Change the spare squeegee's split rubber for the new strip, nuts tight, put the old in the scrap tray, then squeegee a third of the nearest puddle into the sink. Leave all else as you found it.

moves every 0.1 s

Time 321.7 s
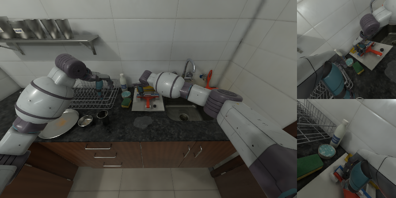C542 R486647428501600500470500595024t521535653i534580655m509580655e582582330 L433604378500600500475500403087t521495653i530389655m506388654e366610278 E500542

Rt500509500i500495500m500495500
Rt500503500i500495500m500494500
Rt501503499i499498499m500497499
Rt502511496i498493498m500494497
Rt502521493i498490496m500491495
Rt502523492i498489496m500490495
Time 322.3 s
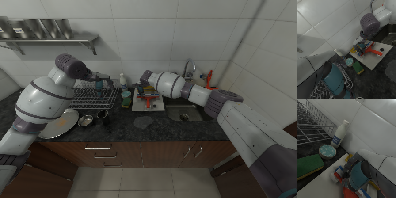C542 R486647428500600500469500595016t521539653i534576654m509576654e583582330 L433604378500600500475500403087t521495653i530389655m506388654e367610277 E500542

Ri498488496m499489495
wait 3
R499500500500501499500
R499500501500507499500e495497502
R499499501500514500500
R500500500500518500500
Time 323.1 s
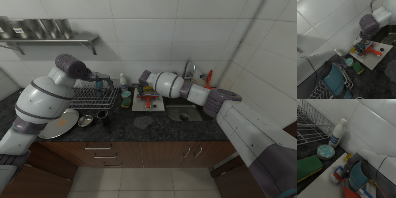C542 R485647428500600500478500598016t520539652i534576654m508576654e581582330 L433604378500600500475500403087t521495653i530389655m506388654e367610278 E500542

R500500500500519500500
R500500499500519500500t506522494
R500500499500519499500e484500503
R499500499500519499500
R500500500500520499500t509522493
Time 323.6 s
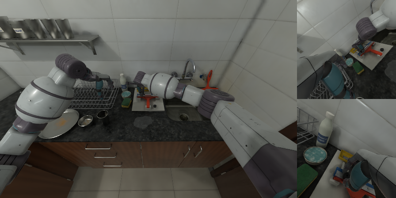C542 R485647428500600500511500599016t517540653i534575654m508577654e575583331 L433604378500600500475500403087t521495653i530389655m506388654e367610278 E500542

R499501499500520499500
R500500500500518499500
R499500499500512499500
R501500500
Rt511522493m500488495
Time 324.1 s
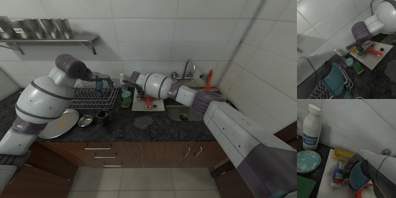C542 R485647428500600500534500594016t517540652i534575654m508577654e568584332 L433604378500600500475500403087t521495653i530389655m506388654e367610278 E500542

hold
R500500499t509516495i498492497m500491496
Rt503506499i499497499m500497499
Rt499500500i500501500m499500500
Rt500499500m499500500
Ri500501500m499500500
Rt501499500i500501500m500501500
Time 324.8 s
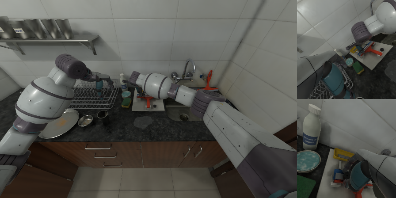C542 R485647428501600500534500594020t516538653i534577654m508579655e568584332 L433604378500600500475500403087t521495653i530389655m506388654e367610278 E500542

Rt501497500i500503500m500503500
Rt503493500i499508500m501507499
Rt504491500i499511500m501508499
Rt504494500i499508500m501505500
Ri500503500
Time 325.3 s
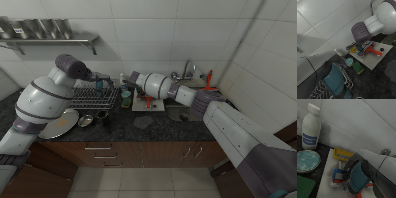C542 R485647428501600500534500594037t520530653i534587654m509587654e568584332 L433604378500600500475500403087t521495653i530389655m506388654e367610278 E500542

hold
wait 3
R500496501e501495501
R500491501e502492502 L501500500
R501480500e505489503 L505502503500501500500
R505475496500499500500e511489502 L511505506500503500500
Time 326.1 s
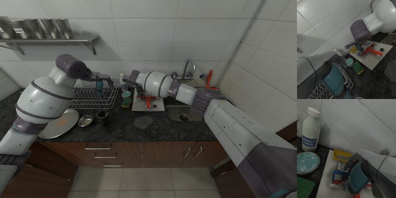C542 R485643428501600500534500594037t521529653i534587654m509587655e569582332 L434604379500600500474500403087t521495653i530389655m506388654e367610278 E500542

R517480487500495500500 L515508509500504500500
R530493476499491500500 L518508510500505500500
R539506467499488501500 L520510510500505500500
R541507464499487501500e565504480 L520508511500505500500
R541508464499486500500e563501477 L519508511500505500500
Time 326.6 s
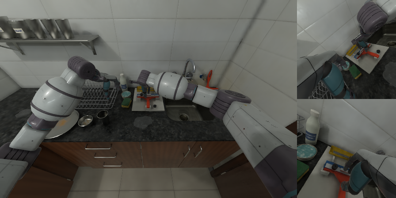C542 R499639416500600501519499598037t521529653i534587654m509587655e592582327 L442608384500600500466500406087t521495653i530389655m506388654e373612283 E500542

R538510464499486500500e558501475 L519509510500506500500
R536512467498487500500e553503473 L515507509501505500500
R533514472498488501500e545502474 L512505507
R523520482e528505481 L506502504500501500500
R511523492499497501500 L502500502500501500500
